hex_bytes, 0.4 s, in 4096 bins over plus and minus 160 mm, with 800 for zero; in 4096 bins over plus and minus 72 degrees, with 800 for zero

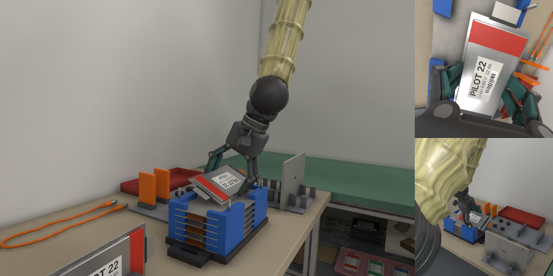R 57 190 692, -35 91 23, -78 -42 47, 90. Base. Camera 1130, 0 13 99, 100 -3 0

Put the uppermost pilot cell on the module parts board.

7FB86971F800800800495800800800
